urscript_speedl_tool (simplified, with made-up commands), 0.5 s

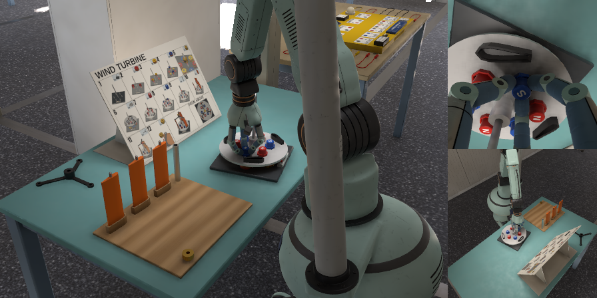R 58 648 1118, 5 100 8, -90 1 44, 17, tips 0 -17 146, 14 7 147, -15 8 146. Base. Camera 713, 0 50 86, 100 0 0

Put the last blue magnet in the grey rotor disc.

speedl(in_tool([0.000, 0.000, 0.000, 0.00, 0.00, 0.00]), a=5)
rq_move(206)
set_thumb([0.000, -0.022, 0.005])
set_index([0.023, 0.013, 0.007])
set_middle([-0.023, 0.014, 0.009])
set_base([0.000, 0.000, 0.000])
